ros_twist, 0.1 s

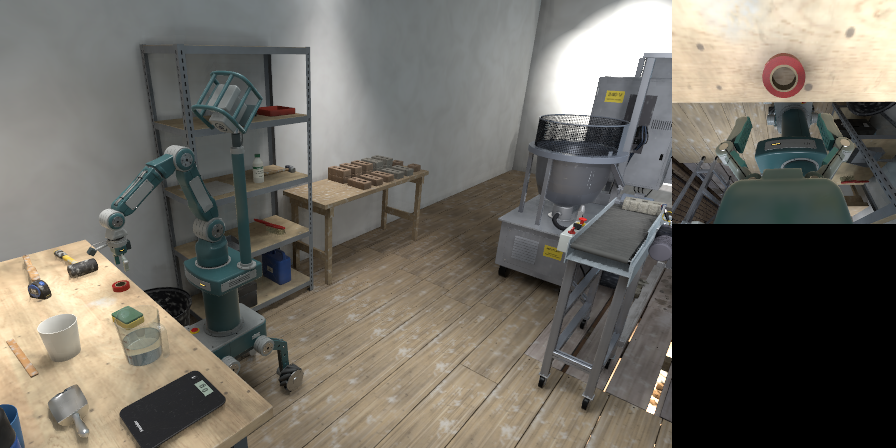R 442 48 986, -1 0 -100, 0 -100 0, 70. Base. Camera 975 1613 1763, -70 -61 -38, -66 75 1

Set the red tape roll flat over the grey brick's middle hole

twist: {linear: {x: 0.029, y: 0.000, z: -0.066}, angular: {x: 0.00, y: 0.00, z: 0.00}}
gripper: {position: 0.070}
cmd_vel: {linear: {x: 0.000, y: 0.000}, angular: {z: 0.00}}
